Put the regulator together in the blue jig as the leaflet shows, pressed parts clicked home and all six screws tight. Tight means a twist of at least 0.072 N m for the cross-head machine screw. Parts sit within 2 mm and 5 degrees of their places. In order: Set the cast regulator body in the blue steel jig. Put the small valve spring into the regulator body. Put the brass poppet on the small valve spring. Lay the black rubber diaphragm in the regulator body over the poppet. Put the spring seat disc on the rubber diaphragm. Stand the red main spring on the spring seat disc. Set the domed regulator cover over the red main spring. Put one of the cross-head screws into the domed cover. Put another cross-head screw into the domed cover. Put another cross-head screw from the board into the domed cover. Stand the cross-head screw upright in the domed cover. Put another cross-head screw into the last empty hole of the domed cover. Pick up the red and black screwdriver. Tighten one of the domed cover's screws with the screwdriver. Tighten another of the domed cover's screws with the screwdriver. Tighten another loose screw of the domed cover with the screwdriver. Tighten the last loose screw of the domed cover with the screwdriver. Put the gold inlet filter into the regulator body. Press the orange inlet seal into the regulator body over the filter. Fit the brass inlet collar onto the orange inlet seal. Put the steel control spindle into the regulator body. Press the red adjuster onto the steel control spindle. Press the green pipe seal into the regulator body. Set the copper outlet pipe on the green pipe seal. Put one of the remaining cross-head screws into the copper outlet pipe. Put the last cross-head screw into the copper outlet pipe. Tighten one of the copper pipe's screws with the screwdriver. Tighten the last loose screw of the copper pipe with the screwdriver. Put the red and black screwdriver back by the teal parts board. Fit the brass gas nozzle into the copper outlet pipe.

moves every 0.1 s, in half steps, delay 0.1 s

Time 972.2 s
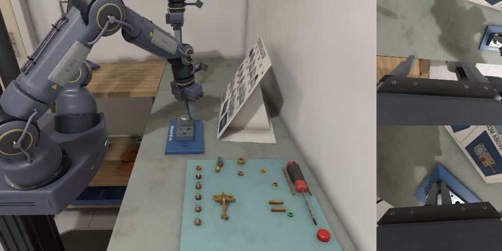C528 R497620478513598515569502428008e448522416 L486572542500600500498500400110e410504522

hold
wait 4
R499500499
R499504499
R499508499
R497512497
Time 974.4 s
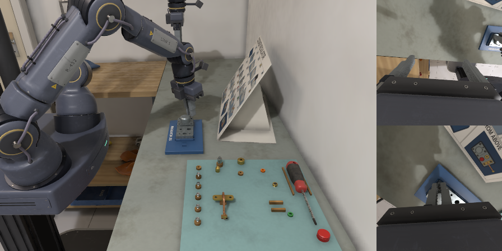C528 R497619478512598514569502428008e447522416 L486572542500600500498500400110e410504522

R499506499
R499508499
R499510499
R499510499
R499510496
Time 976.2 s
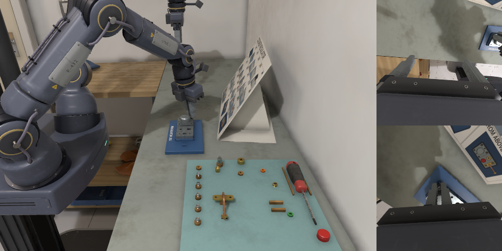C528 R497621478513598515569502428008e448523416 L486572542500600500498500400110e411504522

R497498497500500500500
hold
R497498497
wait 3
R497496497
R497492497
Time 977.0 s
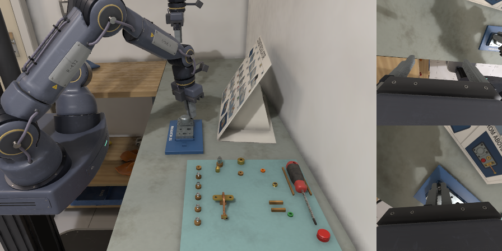C528 R497621478513598515569502428008e448523416 L486572542500600500498500400110e410504522

R497488497
R497488497
R496492499
R496498499
R496504499
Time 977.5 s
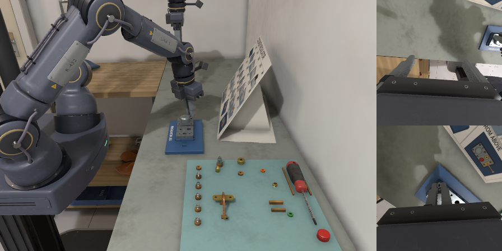C528 R496619478513598515569502428008e447522416 L486572542500600500498500400110e410504522

R497508497
R497510497
R499510499
R499510499
R499508499
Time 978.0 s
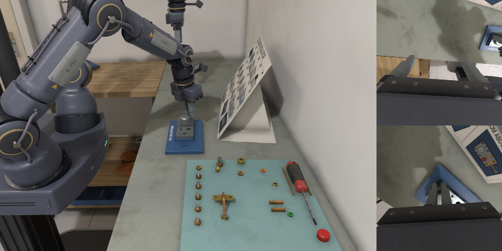C528 R496621478513598515569502428008e448523416 L486572542500600500498500400110e410504522

R497498497
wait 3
R499498499
hold
R499500499
R499504499
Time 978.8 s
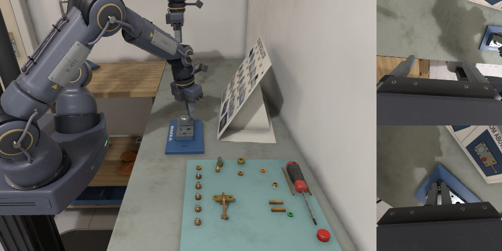C528 R496621478513598515569502428008e448523416 L486572542500600500498500400110e410504522

R497506497
R497506497
hold
R497506497499500501500
hold
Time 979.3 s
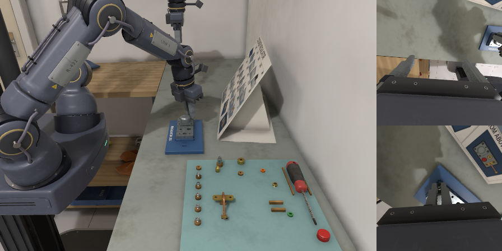C528 R497621478513598515569502428008e448523416 L486572542500600500498500400110e410504522

hold
R496504496
R496498496
R496494496
R497490497
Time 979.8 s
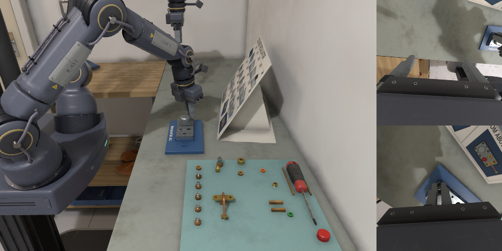C528 R496621478512598514569502428008e448523416 L486572542500600500498500400110e410504522

R499486499
R499486499
R500490497
R501496496
R501504496
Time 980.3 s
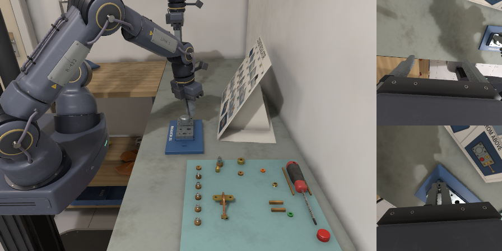C528 R497619478512598514569502428008e447522416 L486572542500600500498500400110e410504522

R499508499
R499510499
R499508499
R497508497
R497508497
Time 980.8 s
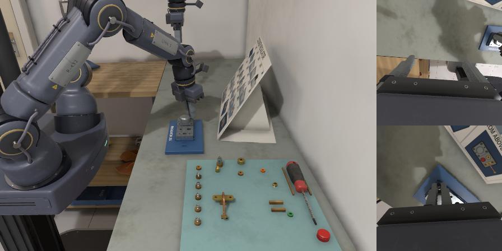C528 R497621478512598514569502428008e448523416 L486572542500600500498500400110e410504522

hold
hold
R497498497
hold
hold
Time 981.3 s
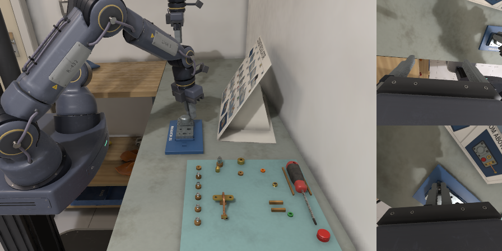C528 R497621478512598514569502428008e448523416 L486572542500600500498500400110e410504522

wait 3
R499500499
R499502499
R499504499
hold
hold
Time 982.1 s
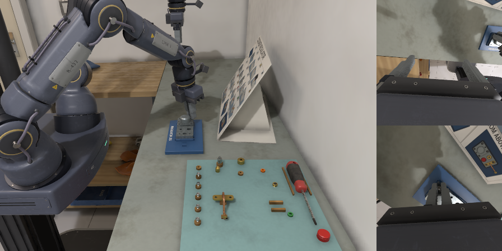C528 R497622478512598514569502428008e448523416 L486572542500600500498500400110e410504522

hold
R497502497500500500515
R497502497499500499508
hold
hold
R497502497
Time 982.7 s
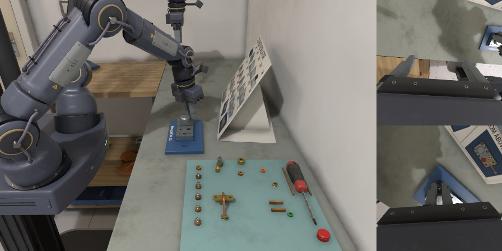C528 R497622478513598514569501428016e448523417 L486572542500600500498500400110e410504522

hold
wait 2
R497480497
R497462494501500501503
R499450476499502501500
R502452451497506503500
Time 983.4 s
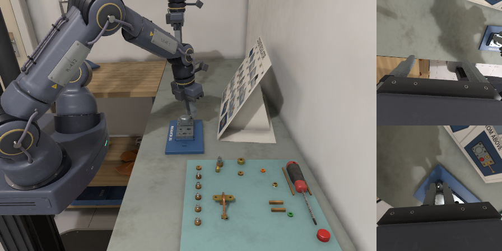C528 R497617477512598514569502428016e446521414 L486572542500600500498500400110e410504522

R503468418496510504500
R504484395494512506500
R504496384493512507500
R504498384494510506500
R505500383494510506500
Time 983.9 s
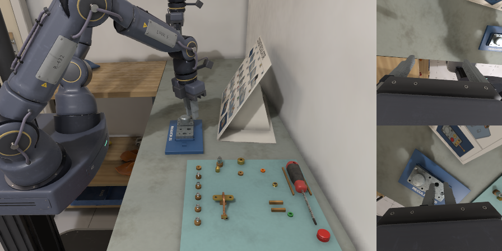C528 R498612457510599509563501423019e444515403 L486572542500600500498500400110e410504522

R505498383494510506500
R505498383494512506500
R504498384496512507500
R502500383494510508500
R504504387494510506500
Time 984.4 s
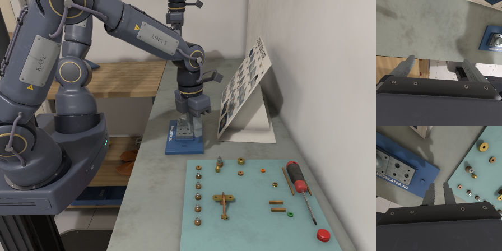C528 R499612427505600504555501417019e441512388 L486572542500600500498500400110e410504522

R504516390494510506500
R504528398494510506500
R502538431
R499538467499502501500
R499524490
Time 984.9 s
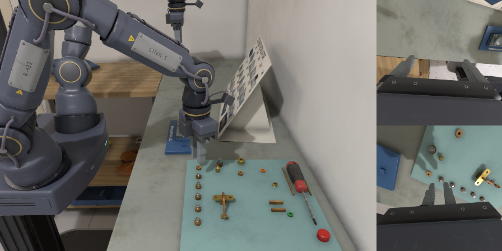C528 R501617402500600500549500413019e441513378 L486572542500600500498500400110e410504522

hold
hold
hold
hold
R499512501
R499526501
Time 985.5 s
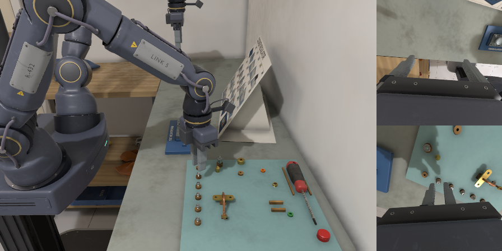C528 R501620401500600500549500413019e442514378 L486572542500600500498500400110e410504522

R497532500
R499526499500500500493
R497516500
R499508499
hold
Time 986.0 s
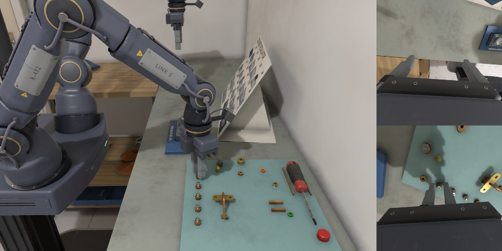C528 R501627401500600499549500413019e446516379 L486572542500600500498500400110e410504522

hold
R497498500501500499488
hold
hold
hold
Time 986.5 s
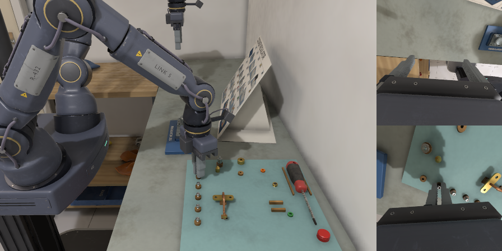C528 R501627401500600500549500413008e446516379 L486572542500600500498500400110e410504522

hold
hold
R499482499
R499462499
R497432506500494500500
